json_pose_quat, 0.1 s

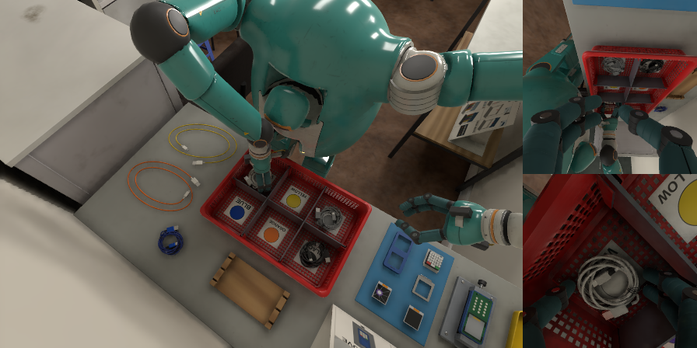R 245 -16 841, 1 1 -100, 70 71 1, 80, tips 0 -50 146, 12 47 147, -12 48 146. L 231 368 1041, 1 -64 -77, 100 0 1, 19, tips 0 19 145, 12 -18 146, -12 -18 146. Base. Camera 558 209 1620, -37 -26 -89, -56 83 -1
{"right": {"position": [0.245, -0.016, 0.841], "rotation": [0.003, 0.378, 0.926, 0.005], "gripper": 0.080, "thumb": [0.000, -0.050, 0.146], "index": [0.012, 0.047, 0.147], "middle": [-0.012, 0.048, 0.146]}, "left": {"position": [0.231, 0.368, 1.041], "rotation": [0.244, 0.664, 0.665, -0.238], "gripper": 0.019, "thumb": [0.000, 0.019, 0.145], "index": [0.012, -0.018, 0.146], "middle": [-0.012, -0.018, 0.146]}, "base": [0.000, 0.000, 0.000]}

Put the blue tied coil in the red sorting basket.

{"right": {"position": [0.246, -0.016, 0.842], "gripper": 0.087, "thumb": [0.000, -0.053, 0.145], "index": [0.012, 0.052, 0.147], "middle": [-0.012, 0.051, 0.146]}}
